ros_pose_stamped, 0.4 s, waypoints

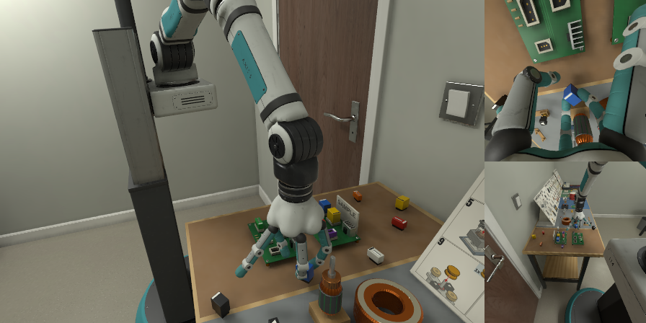R 168 -600 51, 0 0 -100, 30 -95 0, 44, tips 0 -27 146, 113 -36 129, 17 26 148, -17 27 148, -111 -36 131. Base. Camera -44 -975 458, 27 87 -40, 94 -33 -8
pose: {position: {x: 0.1684, y: -0.5996, z: 0.0507}, orientation: {x: 0.988, y: 0.154, z: 0.001, w: 0.001}}
gripper: {position: 0.0442}
thumb: {thumb_x: 0.0000, thumb_y: -0.0267, thumb_z: 0.1463}
index: {index_x: 0.1129, index_y: -0.0364, index_z: 0.1292}
middle: {middle_x: 0.0173, middle_y: 0.0261, middle_z: 0.1482}
ring: {ring_x: -0.0174, ring_y: 0.0271, ring_z: 0.1485}
little: {little_x: -0.1108, little_y: -0.0361, little_z: 0.1311}
base: {forward: 0.0000, left: 0.0000, turn_left: 0.000}

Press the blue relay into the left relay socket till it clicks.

pose: {position: {x: 0.2028, y: -0.6009, z: 0.0507}, orientation: {x: 0.941, y: 0.339, z: 0.000, w: -0.001}}
gripper: {position: 0.0258}
thumb: {thumb_x: 0.0000, thumb_y: -0.0268, thumb_z: 0.1462}
index: {index_x: 0.1133, index_y: -0.0366, index_z: 0.1290}
middle: {middle_x: 0.0128, middle_y: 0.0215, middle_z: 0.1461}
ring: {ring_x: -0.0136, ring_y: 0.0216, ring_z: 0.1462}
little: {little_x: -0.1125, little_y: -0.0368, little_z: 0.1294}
base: {forward: -0.0002, left: -0.0001, turn_left: 0.000}
